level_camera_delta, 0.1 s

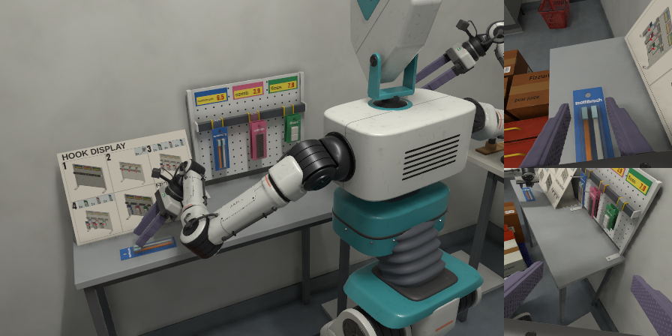R 501 408 1330, -76 63 19, 22 -3 97, 128. L -386 754 1077, -68 69 -24, -34 0 94, 52. Base. Camera 804, -3 45 89, 100 6 0

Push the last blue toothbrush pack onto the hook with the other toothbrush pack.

L493521498500500500500 B500500500
